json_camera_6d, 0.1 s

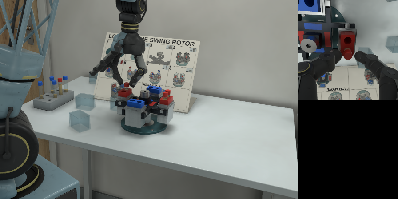R -82 -71 1188, -9 92 38, -92 -23 33, 25, tips 0 -25 176, 30 123 159, 0 23 178, -30 121 160. Base. Camera 514, 3 -93 -36
{"arm": {"position": [-0.082, -0.071, 1.188], "rotation": [-0.391, 0.323, -0.861, -0.916, -0.226, 0.332], "gripper": 0.025, "thumb": [0.000, -0.025, 0.176], "index": [0.030, 0.123, 0.159], "middle": [0.000, 0.023, 0.178], "ring": [-0.030, 0.121, 0.160]}, "base": [0.000, 0.000, 0.000]}

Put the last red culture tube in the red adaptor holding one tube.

{"arm": {"position": [-0.085, -0.094, 1.181], "rotation": [-0.399, 0.318, -0.860, -0.912, -0.230, 0.339], "gripper": 0.025, "thumb": [0.000, -0.026, 0.176], "index": [0.030, 0.125, 0.157], "middle": [0.000, 0.022, 0.178], "ring": [-0.030, 0.125, 0.157]}, "base": [0.000, 0.000, 0.000]}
